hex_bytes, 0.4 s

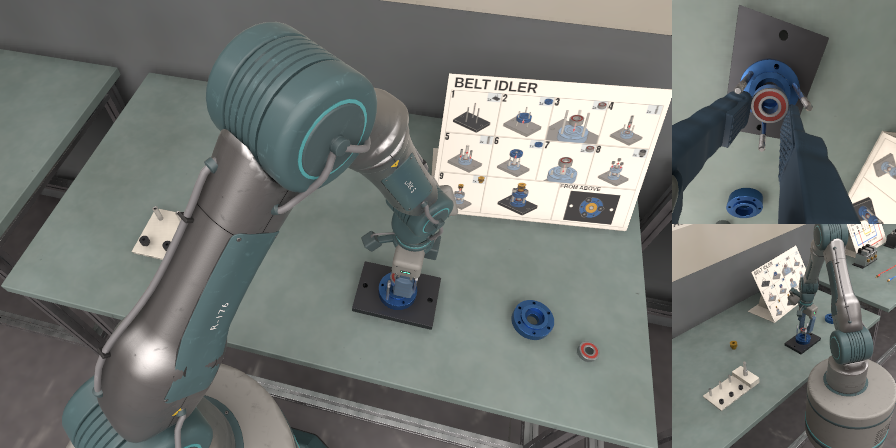R 109 852 464, 2 100 9, 27 -9 96, 34. Base. Camera 938, -3 83 56, 100 3 0

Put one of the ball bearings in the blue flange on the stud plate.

8057E88E7800800800B05800800800
